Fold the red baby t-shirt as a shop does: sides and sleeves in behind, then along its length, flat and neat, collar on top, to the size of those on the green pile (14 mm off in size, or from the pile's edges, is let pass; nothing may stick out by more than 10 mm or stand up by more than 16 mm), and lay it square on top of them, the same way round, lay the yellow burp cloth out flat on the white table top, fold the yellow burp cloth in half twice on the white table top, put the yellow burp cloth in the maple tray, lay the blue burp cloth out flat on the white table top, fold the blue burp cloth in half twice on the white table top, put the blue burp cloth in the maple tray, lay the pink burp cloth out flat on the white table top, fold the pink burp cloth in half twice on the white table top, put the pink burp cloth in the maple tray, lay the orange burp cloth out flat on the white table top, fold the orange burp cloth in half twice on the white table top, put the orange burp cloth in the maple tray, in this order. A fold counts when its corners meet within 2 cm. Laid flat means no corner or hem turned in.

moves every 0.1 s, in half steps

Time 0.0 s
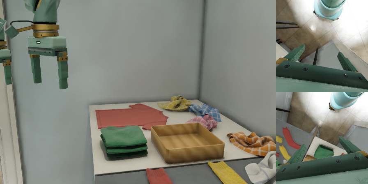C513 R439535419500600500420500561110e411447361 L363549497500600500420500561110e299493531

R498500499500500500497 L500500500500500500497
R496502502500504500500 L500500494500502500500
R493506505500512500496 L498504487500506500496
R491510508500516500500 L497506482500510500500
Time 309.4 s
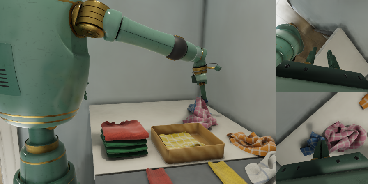C513 R582579548520598496478500403002e535513489 L427588567517595526574470560036e351563549

hold
hold
hold
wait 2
R497494503506504500500
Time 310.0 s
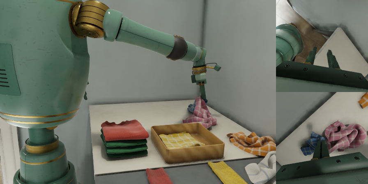C513 R582579548520598496477500403002e535513489 L427588567517595526574470560036e351563549

R493488505511510496500
R489486507514514496500
R488484508515514494500
R487482510518516494500
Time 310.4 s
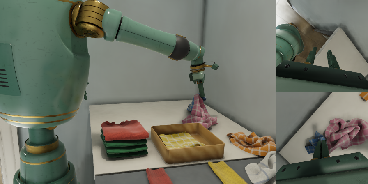C513 R580576550522597502470509405002e536512484 L427588567517595526574470560036e351563549

R483482511518518494500
R481482513521518494500
R481484516522518492500
R479486516521520494500
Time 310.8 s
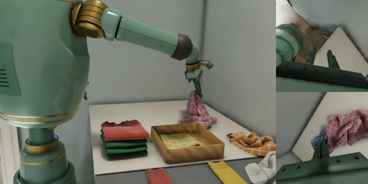C513 R577572553529595513458525413002e537512477 L427588567517595526574470560036e351563549

R477486518522520495500
R476490516521522500500
R475490518519522503500e502494491
R473490519517522504500
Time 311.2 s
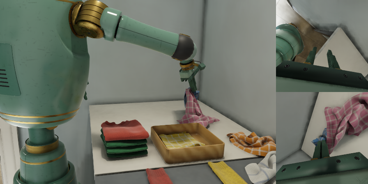C513 R571570557534591524444540427002e538511474 L427588567517595526574470560036e351563549

R473492519517520504500
R474496515517518504500
R477496515515516504500
R478498513513514503500
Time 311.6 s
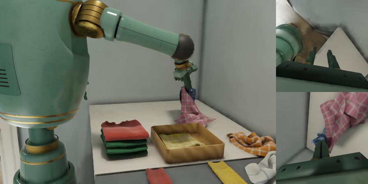C513 R565569561535589530433546442002e538512473 L427588567517595527574470560036e351563549

R481498510510512503500
R488498505506508502500
hold
hold
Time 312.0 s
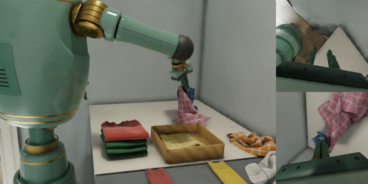C513 R563568562536588532429548448002e538512473 L427588567517595526574470560036e351563549

hold
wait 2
R492510506499502502500
R484522510496504502500
R478532513495504503500
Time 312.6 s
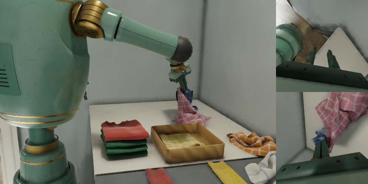C513 R561572564535589529428546449002e537514475 L427588567517595527574470560036e351563549

R476536513495504503500
R471540512493504505500
R468542513493504505500
R467544514493506505500
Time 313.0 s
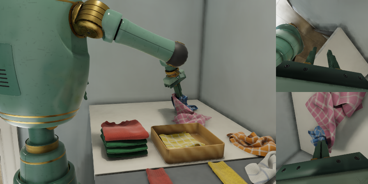C513 R554581567533591524424540449002e534518482 L427588567517595527574470560036e351563549

R466544516495506506500
R467546514494504508500
R468548513495504506500
R470544511495504506500
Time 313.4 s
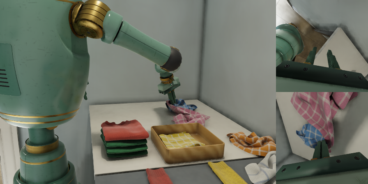C513 R547592570529594518421534450002e530524489 L427588567517595527574470560036e351563549

R471540507495504506500
R475534505496504505500
R478526505497504503520
R482512500
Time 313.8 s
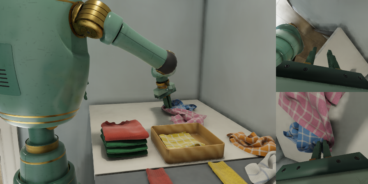C513 R542599572526595515418530451022e527527493 L427588567517595526574470560036e351563549

R487500497499500502534
R491496495
R493490496
R493472496
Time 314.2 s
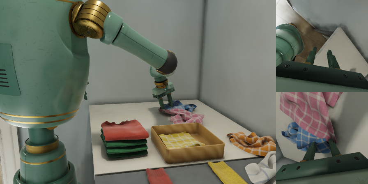C513 R540597571526596515418529451042e527527493 L427588567517595526574470560036e351563549

R493450496
R490440494
R489442491
R492462494
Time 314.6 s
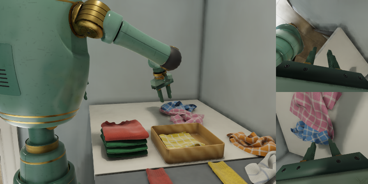C513 R538586570526595515418530451042e530523490 L427588567517595526574470560036e351563549

hold
hold
hold
hold
hold
